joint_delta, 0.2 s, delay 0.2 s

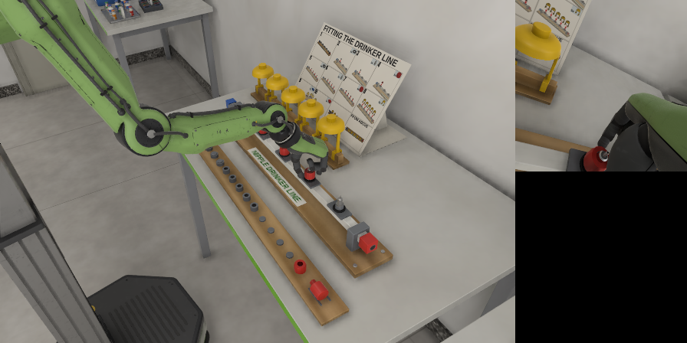R joints 12 18 68 -47 31, 539 -349 101, 1 2 -100, 87 -49 0, 20, tips 15 22 125, 15 71 125, 7 43 74, -10 41 66. Torso joints 937. Base. Camera -48 -939 786, 45 63 -63, 78 -62 -7

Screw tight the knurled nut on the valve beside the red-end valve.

R504491498510329501t500500500i500499500m500500500r500500499 B500500500
